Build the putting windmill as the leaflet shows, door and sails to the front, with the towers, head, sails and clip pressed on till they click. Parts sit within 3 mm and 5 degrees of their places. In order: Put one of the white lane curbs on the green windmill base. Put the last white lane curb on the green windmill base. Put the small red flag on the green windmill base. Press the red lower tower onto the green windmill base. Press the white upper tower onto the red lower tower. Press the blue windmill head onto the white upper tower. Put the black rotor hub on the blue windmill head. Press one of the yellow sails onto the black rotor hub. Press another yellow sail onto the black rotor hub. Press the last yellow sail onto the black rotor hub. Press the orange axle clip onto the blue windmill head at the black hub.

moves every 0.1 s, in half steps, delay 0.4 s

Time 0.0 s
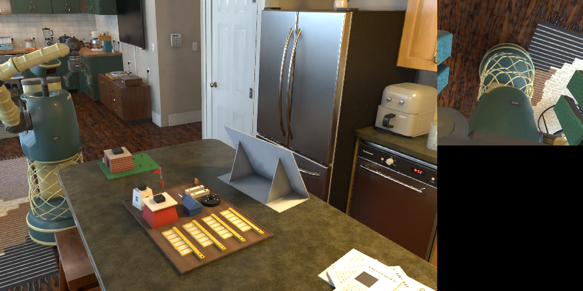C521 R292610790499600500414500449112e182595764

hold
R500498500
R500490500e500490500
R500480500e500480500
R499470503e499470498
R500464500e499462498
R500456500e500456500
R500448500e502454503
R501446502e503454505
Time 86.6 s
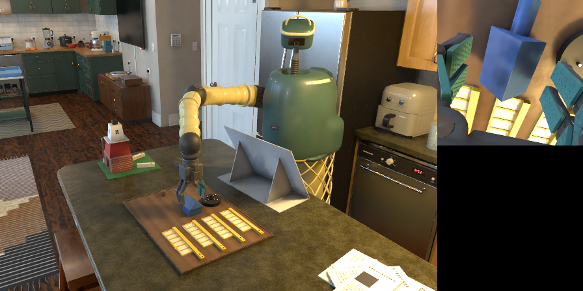C521 R473680576501600500584499554084e471604694

hold
R501500502
R501500502500500500460
R500500500500500500460
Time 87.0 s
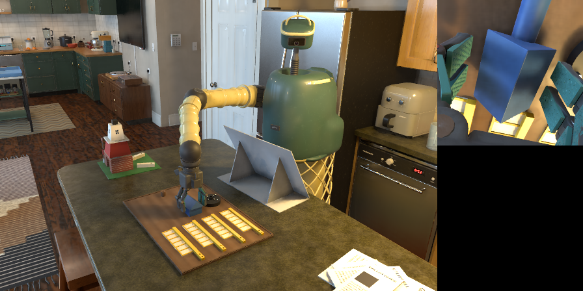C521 R474686576501600500584499554084e471607693

R500500500500500500460
R500500500500500500460
R500498500500500500490
R501484502500500500490
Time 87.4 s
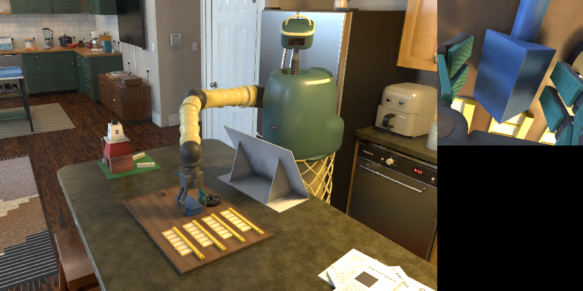C521 R474686576501600500584499554076e471607693

R503468501500500500490
R503462501
R503466501
R500478500
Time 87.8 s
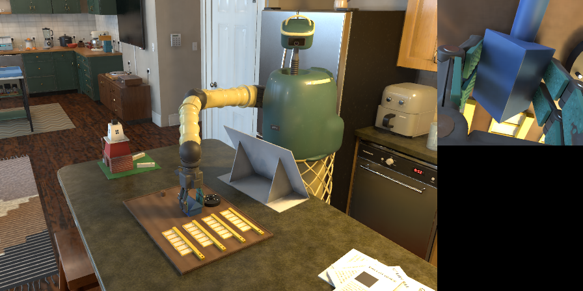C521 R474686576501600501584499554063e471607693

hold
hold
hold
hold
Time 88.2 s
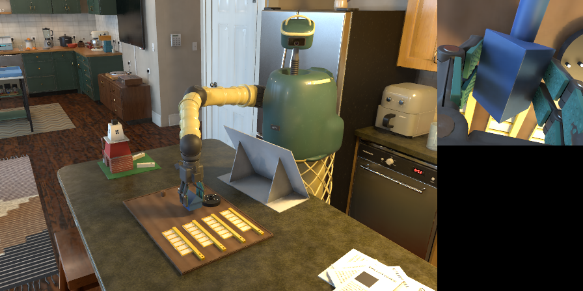C521 R474679576501600500584499554063e471603694

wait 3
R503498501
hold
R503498501
hold
hold
R495478503
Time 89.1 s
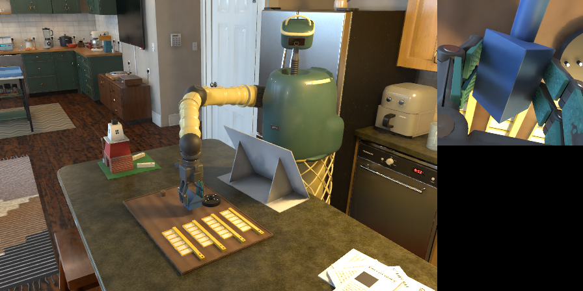C521 R474679576501600501584499554063e471603694

R482458508500502500500
R452450524500506500500
R423454543500512500500
R400452558500524500500
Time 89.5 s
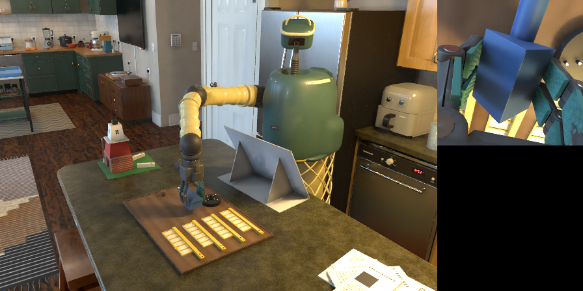C521 R474679576501600501584499554063e471603694

R393450566500534500500
R392446569500540500500
R395444570500542500500
R397446571500544500500
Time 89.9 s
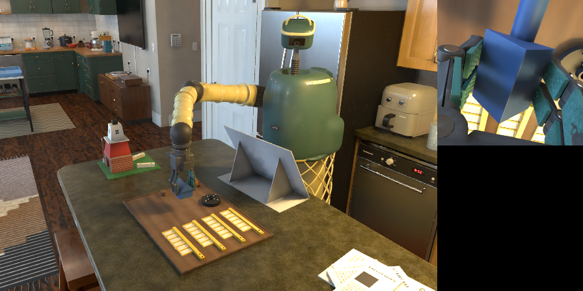C521 R462669582501600500587499549063e467599700

R400448571502544499500
R403448577503542501500
R403444581501542502500
R406446582500544500500
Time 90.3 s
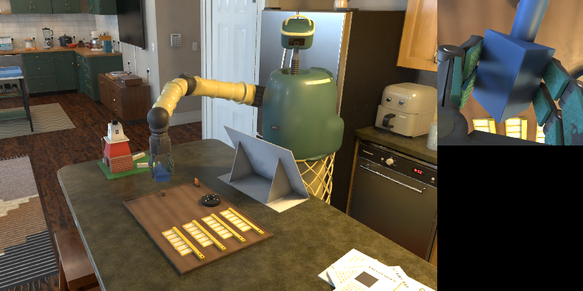C521 R436656599501600499599499516063e455591718

R409448583500544500500
R413452587503542501500
R418450591503542501500
R424450597500544500500
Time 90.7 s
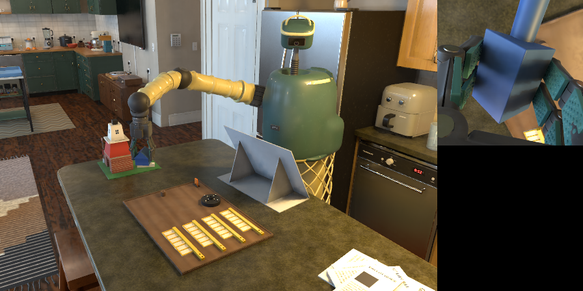C521 R418646614501600499599499488063e450587728

R429450603500544500500
R435452609500542500500
R440450614500542500500
R443452616502544499500
